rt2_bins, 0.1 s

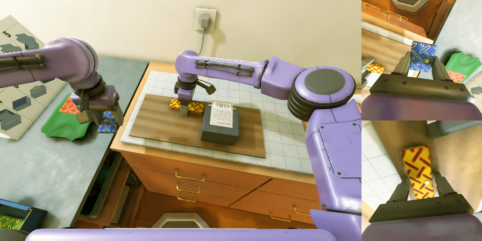R 565 -23 41, 0 0 -100, -97 25 0, 65. L 410 215 162, 0 0 -100, 0 100 0, 54. Base. Head 0 55. Camera 122 0 571, 57 0 -82, 0 -100 0

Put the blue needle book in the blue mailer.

0 128 128 129 128 128 128 153 128 128 128 128 128 128 138 128 128 128 128 128
